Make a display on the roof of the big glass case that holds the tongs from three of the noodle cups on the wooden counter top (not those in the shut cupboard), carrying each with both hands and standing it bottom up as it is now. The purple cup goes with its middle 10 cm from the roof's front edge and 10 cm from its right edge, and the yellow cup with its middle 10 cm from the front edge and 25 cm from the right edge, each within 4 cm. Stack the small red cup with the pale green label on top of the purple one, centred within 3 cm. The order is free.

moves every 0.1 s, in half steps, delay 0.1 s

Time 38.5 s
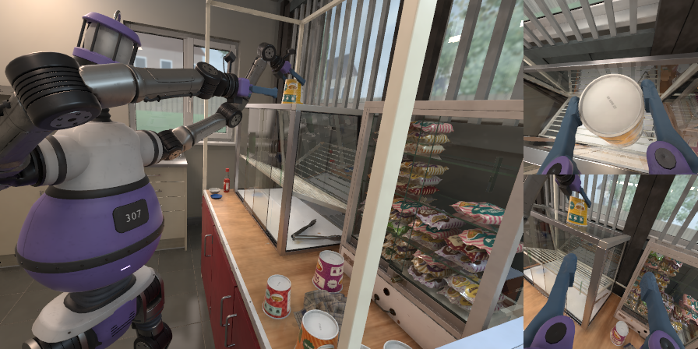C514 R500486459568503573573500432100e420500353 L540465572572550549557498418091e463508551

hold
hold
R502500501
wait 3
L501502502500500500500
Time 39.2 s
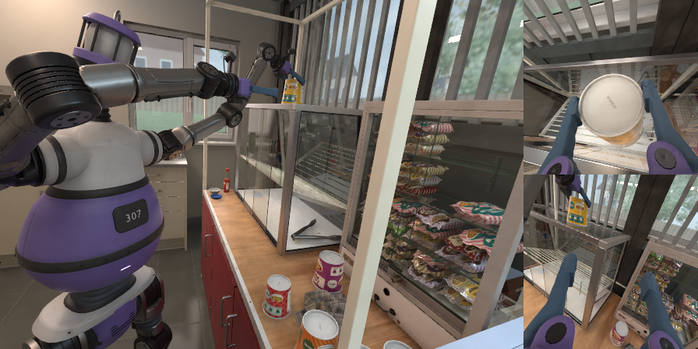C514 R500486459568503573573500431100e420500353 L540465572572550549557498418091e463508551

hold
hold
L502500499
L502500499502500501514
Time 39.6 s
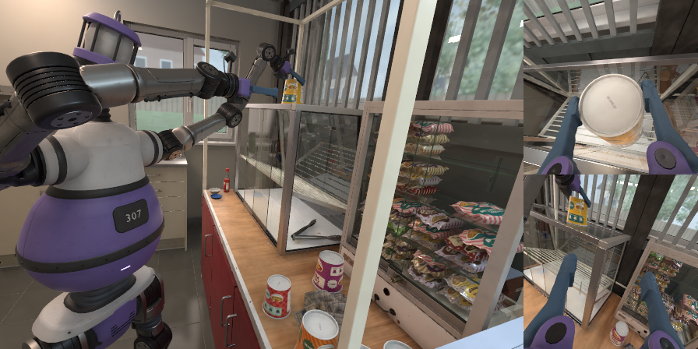C514 R500486459568503573573500431100e420500353 L540465572572550549557498418091e463508551

L502502499
L502504501502500501500
hold
hold
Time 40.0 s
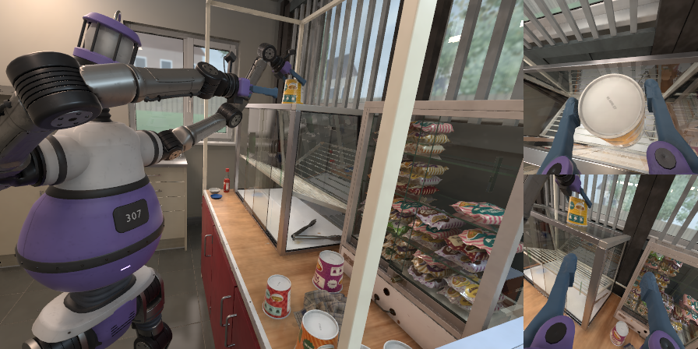C514 R500486460568503573573500432100e420500353 L541466572571550549557499418100e463508551

R500500500
hold
L500496500
L498494499
L490492495
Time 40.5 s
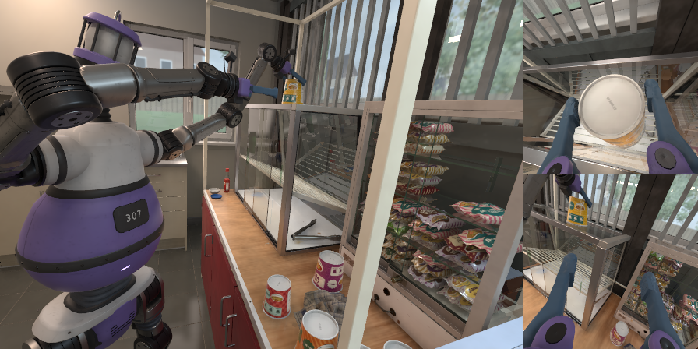C514 R500486460568503573573500431100e420500353 L541465572571550549557500418100e463508551

L482490488
L474484482
L469478478
L461474472
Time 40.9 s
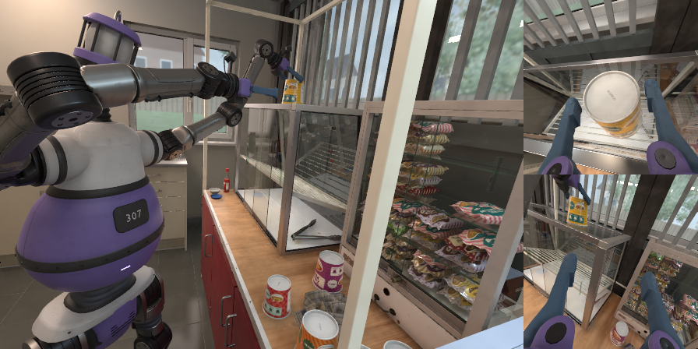C514 R500486460568503573573500432100e420500353 L536462569571550549557500418100e462507551

L459474472
L466476476
L477484484
L490494493
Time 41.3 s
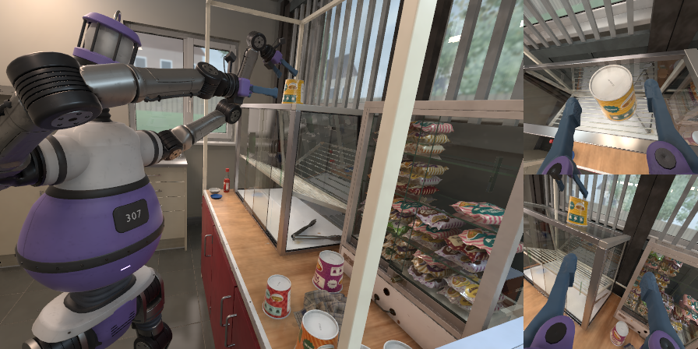C514 R500486460568503573573500432100e420500353 L528457563571549550557500418100e462504550

hold
hold
hold
R498516494 L494500481
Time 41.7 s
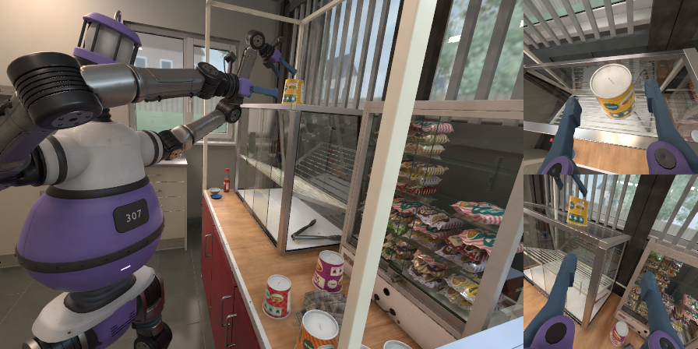C514 R500486460568503573573500432100e420500353 L527456563571550549557500418100e461503549

R499536488500502500500 L487500462
R498554480500504500500 L482498445e493488498
R499568475500504500500 L480500431e471474508
R496578472500506500500 L476506415499504502500e456462513
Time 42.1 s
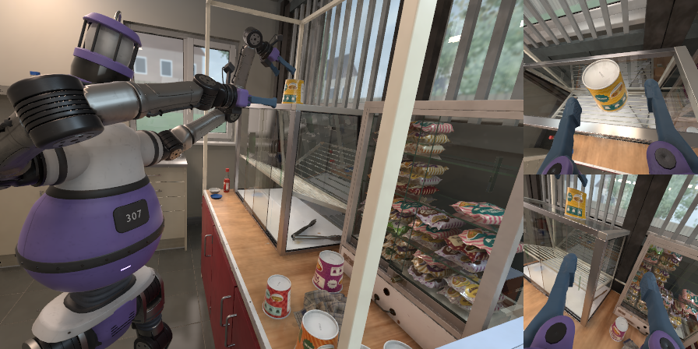C514 R500496456570504571571500430100e422507349 L525456553571549550557500418100e461502549

R496584470498506501500 L473514406497510505500e455460509
R496588470500506500500 L476524401498512507500e465464502
R498590470500506500500 L480530400498512507500e477470494
R499590467 L484536401498514507500e488478489
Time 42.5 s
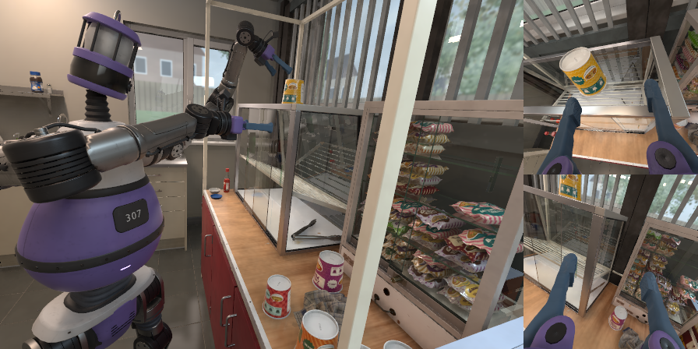C514 R499515450573504568568500427100e425526342 L519460532573552545552501415100e452494551

R498590470499504502500 L488540401498514507500e500486485
R496590470501506502500e489604482 L492548407496514507500e510494485
R496588470500506500500e483630492 L497556409496514507500e516500485
R498590470498506501500e473636499 L502564414498514507500e519504486
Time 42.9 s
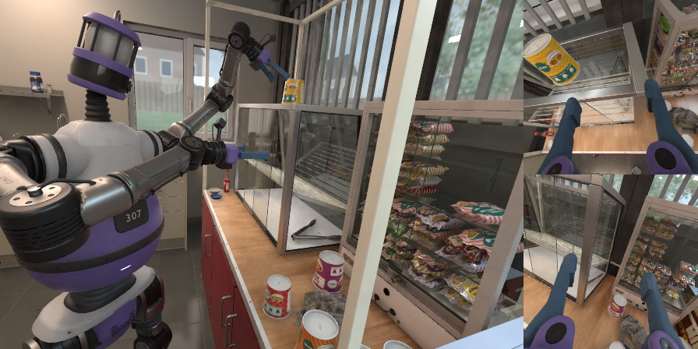C514 R498535442576504565565500424100e423546336 L516470511574556537543502410100e452491548

R498588470500506500500e462628507 L505568417498516507500
R498590470500506500500e453624511 L508574425498516507500
R498590470500506500500e447616519 L511578430498514507500
R498588470500506500500e440608521 L517582435498514507500
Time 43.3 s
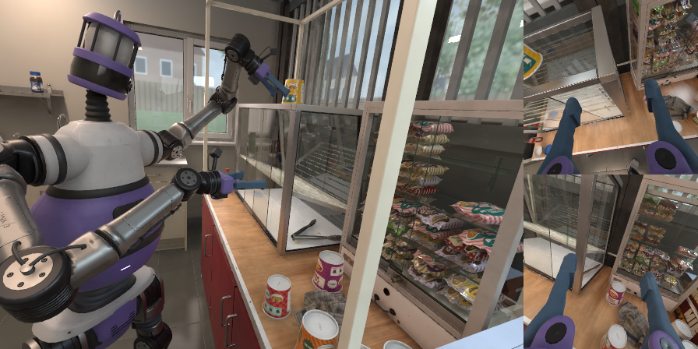C514 R498555435579505562562500421100e415575337 L518486493575560528533503406100e457492545

R497588468500506500500e434598525 L520584438498514507500
R496590470500506500500e431588528 L522588446498512507500
R496590470501506502500e430578532 L524590452497512505500
R497590468501506502500e430568532 L527590455497514505500
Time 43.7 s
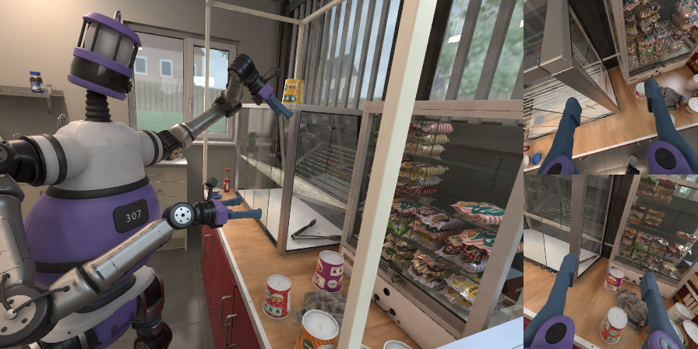C514 R497575428581505558558500419100e401597342 L523505480574563521524504403100e462496542

R498588470500506500500e434556531 L528592459500514506500
R498588470500506500500e440548530 L531594462500514506500
R497590468500506500500e443540527 L531594464497512505500
R497590468498506501500e450530521 L532594468497512505500
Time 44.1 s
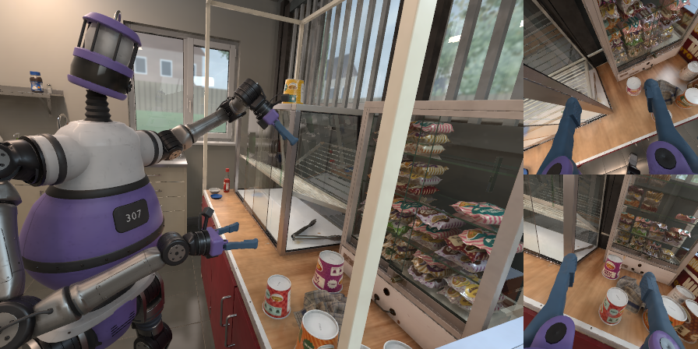C514 R496595421584506555555500416100e386610349 L529526471573567513514504401100e468502540

R497588468498506501500e460520512 L534594472497514505500
R497590468500508500500e470510498 L535596476499514504500
R496590470500508500500 L535596477499512504500
R496588470500506500500 L536598479498512507500
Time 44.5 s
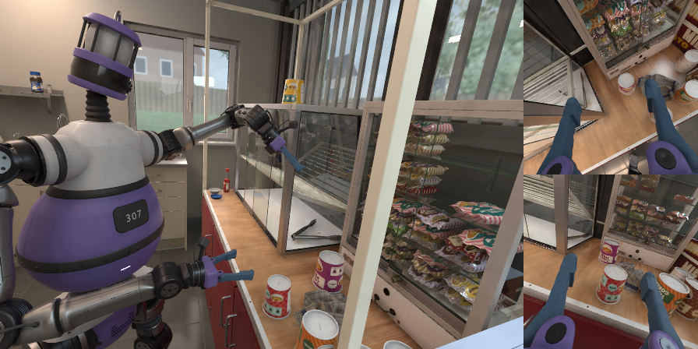C514 R495615414586506550550500413100e377615351 L537548464571570505504503400100e473509539

R498586470499506502500 L536596481497512505500
R498576471499506502500 L539596485499512504500
R498562478500504500500 L540596487499514504500e517528487
R498548484500502500500 L540594488497514505500
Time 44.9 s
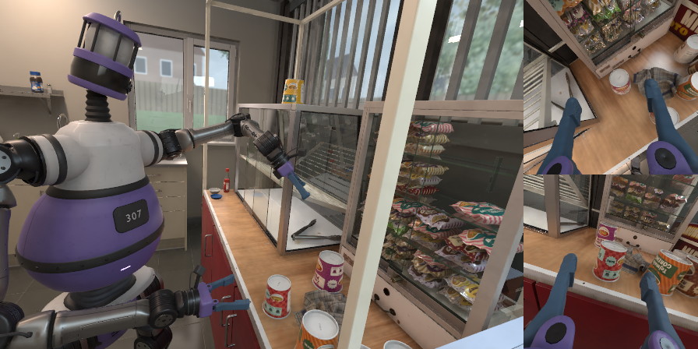C514 R495633408588507546546500411100e375614347 L545570460568573498495502400100e478517536

R497532488500502500500 L539594491497512505500
R498516494 L540596493499512504500
L542596494499512504500
L543594496499512502500
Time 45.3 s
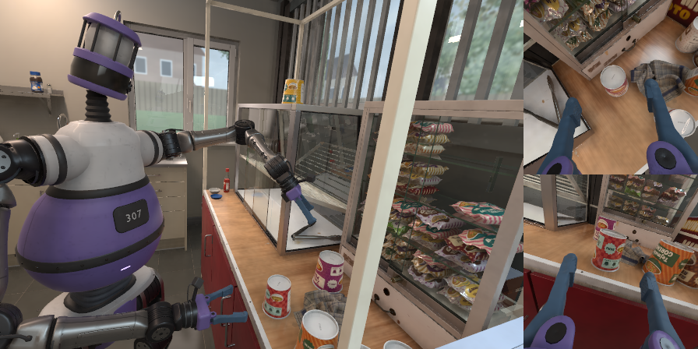C514 R494639405589506545545500411100e376613346 L554592458565576491486501401100e483525532

L539588497499508502500e516532470
L535576500
L531562499500502500500
L523548502
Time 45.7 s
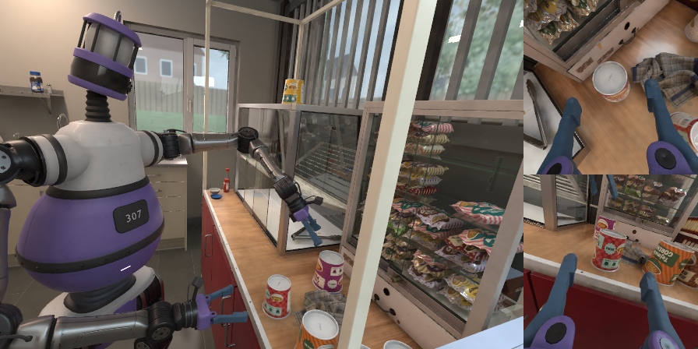C514 R494639405589507545545500411100e376613346 L562611458562577488481500402100e486533525

L517534501
L509516502
hold
hold
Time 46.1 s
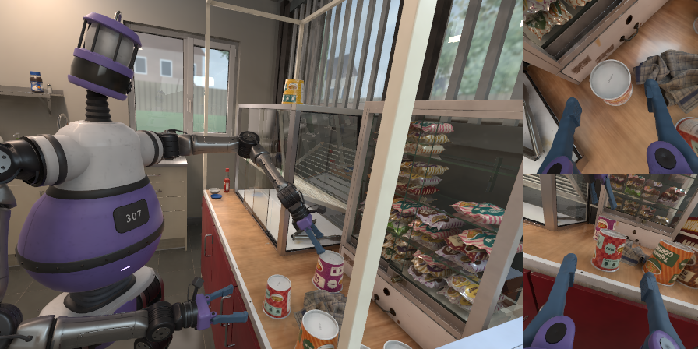C514 R494639406589507545545500411100e376613346 L565617458562577487480500402100e488538522

hold
L512512499
L524524497
L530534496
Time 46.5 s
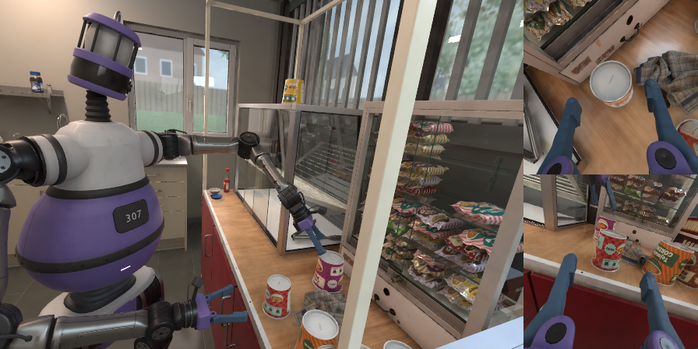C514 R494639406589507545545500411100e376613346 L567619458562577488480500402100e488538521

L534536494499500498500
L532536495
L529536494
L526530495
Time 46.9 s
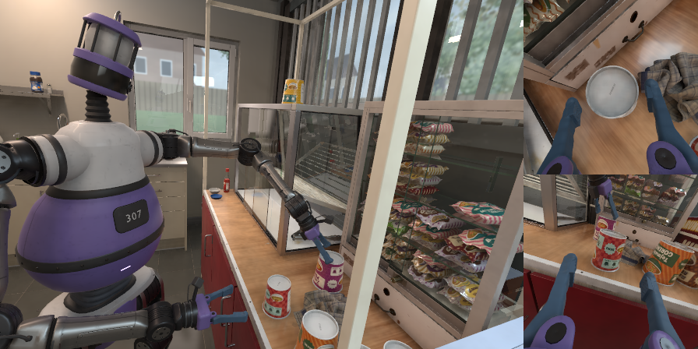C514 R494639406589507545545500411100e376613346 L574627457563577487480500402100e490544514

L520524496
L514516498
L510512497
hold
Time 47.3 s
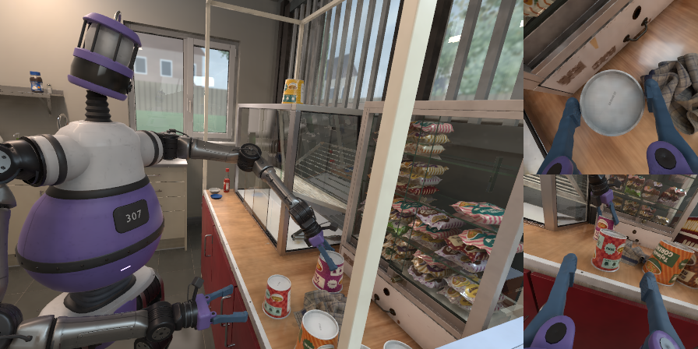C514 R494639406589507545545500411100e376613346 L578632456563577487480500402100e491549508

hold
L500500500500500500480
hold
hold
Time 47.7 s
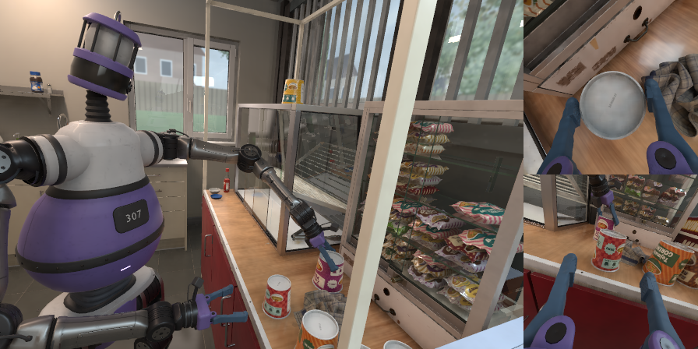C514 R494639406589507545545500411100e376613346 L579632456563577488480500402099e491550507

L500502500
hold
hold
L492502502
L483504507
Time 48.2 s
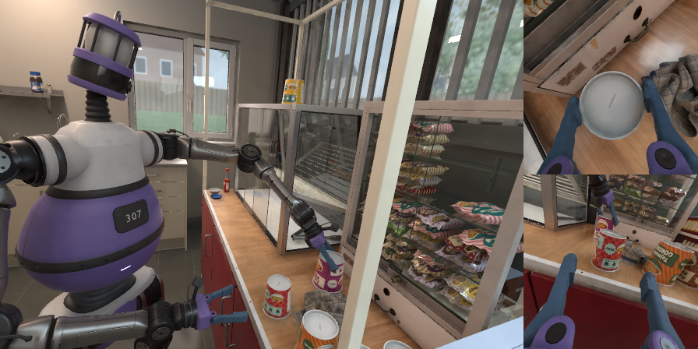C514 R494639406589507545545500411100e376613346 L578632456563577488480500402094e491550507

L474504510
L464504512
L452504514500502500500e495484539
L443504512500504500500e492486544
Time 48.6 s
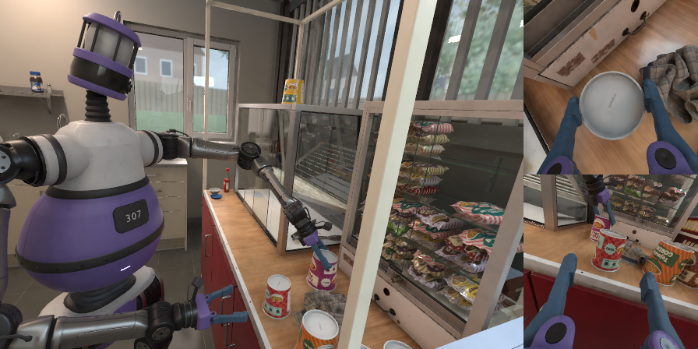C514 R494639405589507545545500411100e376613346 L572632458563576487480500402094e490548513

L436504510500504500500e490488545
L433504507500506500500
L432504503501506502500
L431504499501506502500
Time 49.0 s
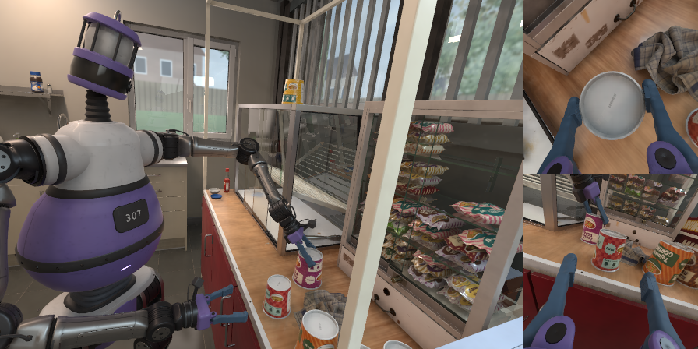C514 R494639406589507545545500411100e377612346 L557632459563576485476500403094e488545523

L430504495500506500500
L429504493500506500500
L429504493501506502500
L431504491501506502500
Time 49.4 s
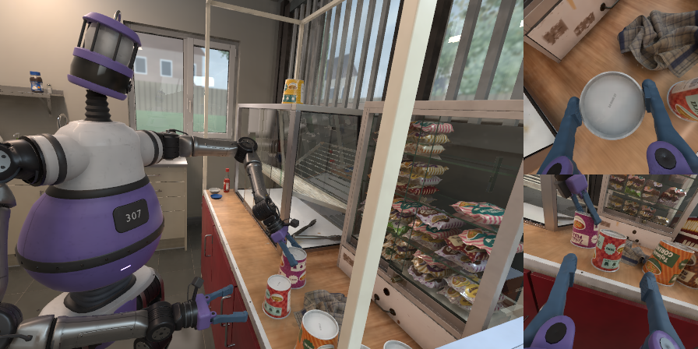C514 R494639406589506545545500411100e377612346 L542632458562576482472500404094e485545530

L431504491500506500500
L431504491500506500500
L433504492501504502500
L438504495501504502500
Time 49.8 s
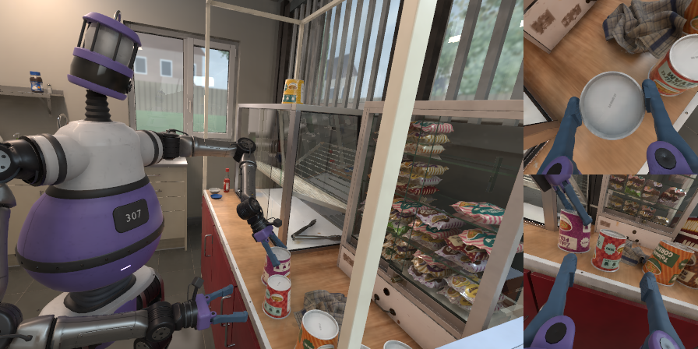C514 R494639406589506545545500411100e377612346 L527632456561576479468500405094e483546534

L447504496500504500500
L455504496500504500500
L466504497501504502500
L475504501501502502514
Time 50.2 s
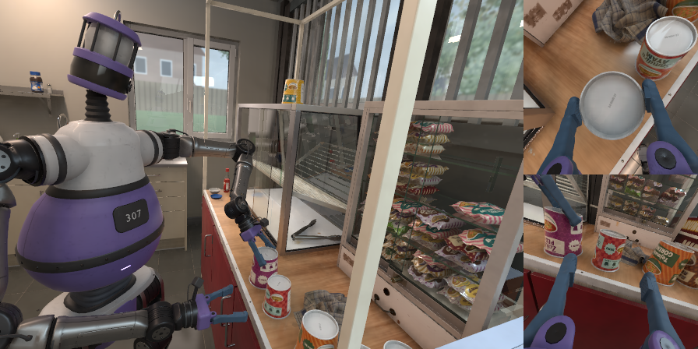C514 R494639406589507545545500411100e377612346 L516632455560576477465500406094e482548535

L486504502
L494502502
hold
hold
hold
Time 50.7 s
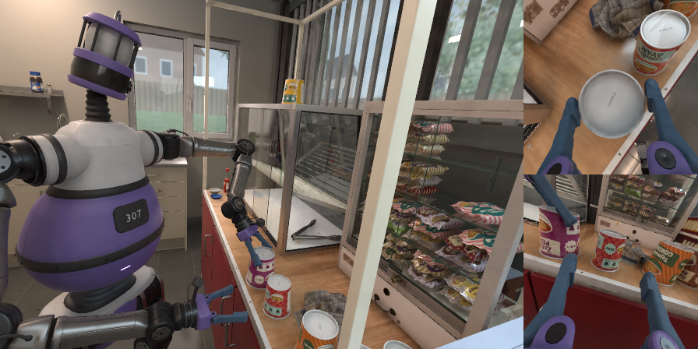C514 R494639405589507545545500411100e376613346 L513632455560577477464500407100e482548536

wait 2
L492490502e501488502
L485480506
R500500500 L477468509499502498500
L472464510499504498500
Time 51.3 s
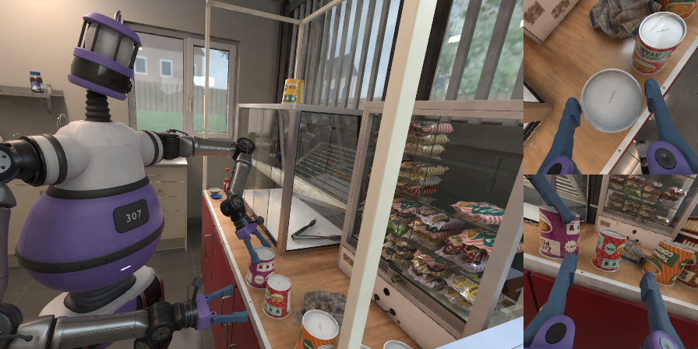C514 R494639406589507545545500411100e376613346 L512630455560577477464500407100e482546537

L478462502499514498500
L488462493498524499500
L500464479497530497500
L513466465497532497500
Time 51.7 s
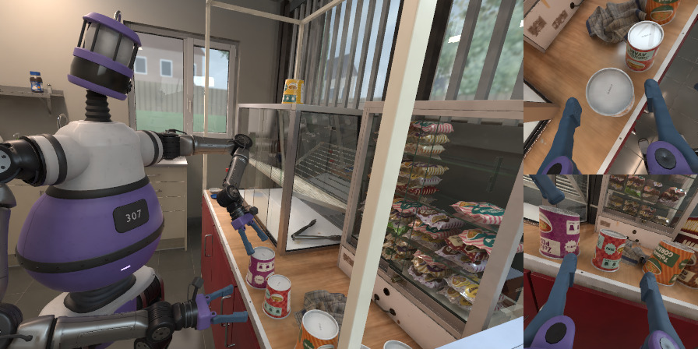C514 R494639406589507545545500411100e377613346 L507622456558576470455500411100e478543543

L521472450497532497500
L527480440497532497500
L527494436497530497500
L527506436496528495500
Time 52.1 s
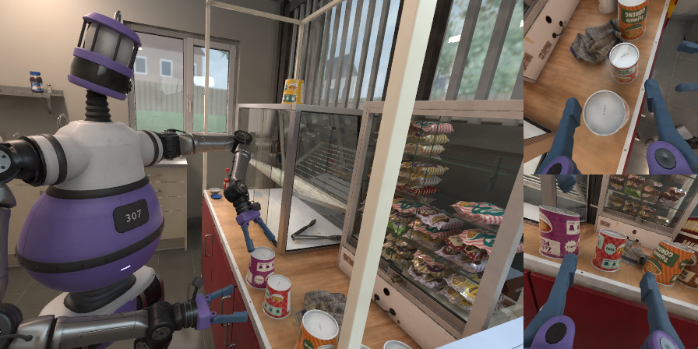C514 R494639406589507545545500411100e377613346 L511616446551573455434500425100e479539542

L523518443497526497500
L518526455498520499500
L514528469498510499500
L509524479
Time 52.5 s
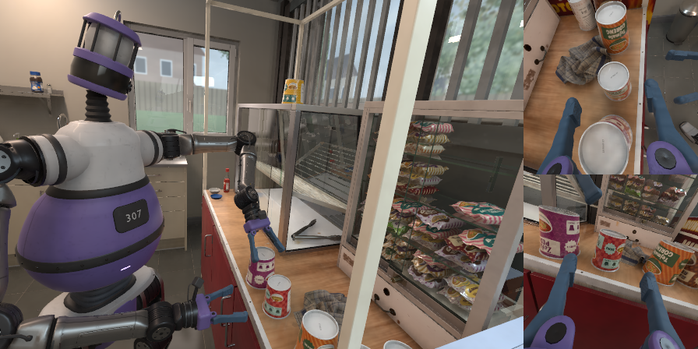C514 R494639406589507545545500411100e376613346 L516619433543571444421500439100e484539532

L505514490
L501504498
hold
hold
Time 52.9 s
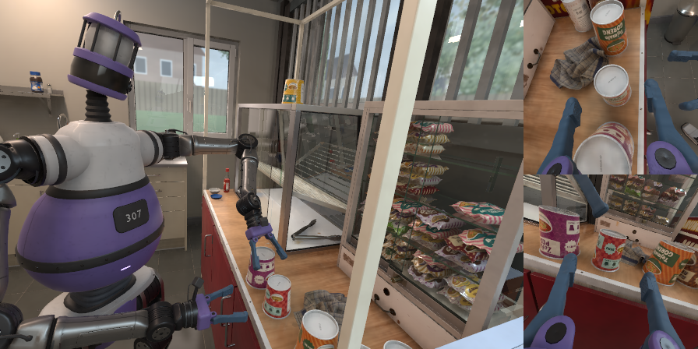C514 R494639406589507545545500411100e377613346 L518622430542571443420500440100e486541529

R512508507 L506512492
R527518513 L513524482
R538522518 L518532476500502500500
R548522522 L521534471
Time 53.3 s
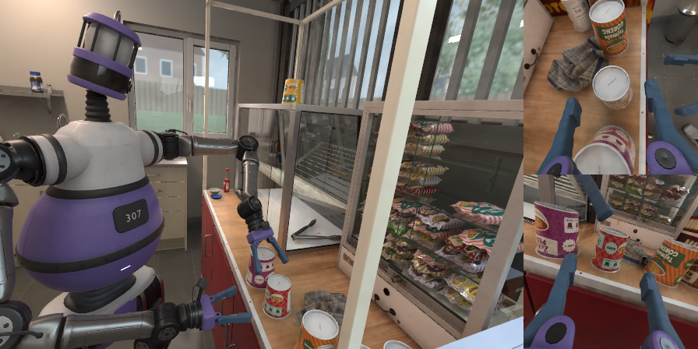C514 R498642408589506545545500411100e380612348 L520626427542571443420500440100e487543526

R560522529 L521534471
R568518535 L519532474
R566510533 L517528479
R558506527 L512522484
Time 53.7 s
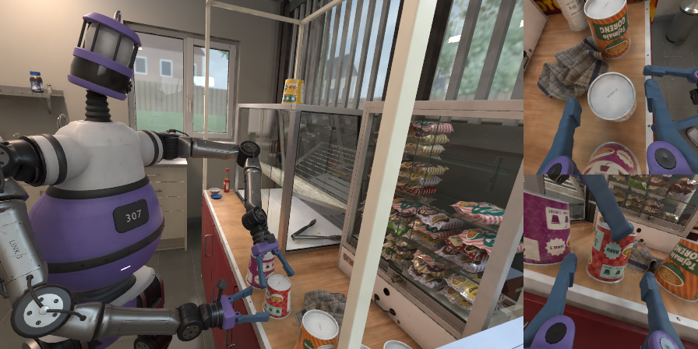C514 R512646414589506545546500411100e396608357 L524633421542571443420500441100e489548518

R546504522 L509514487
R537502519 L506510492500500500464
R527500513 L503504495
R517498510 L502502499
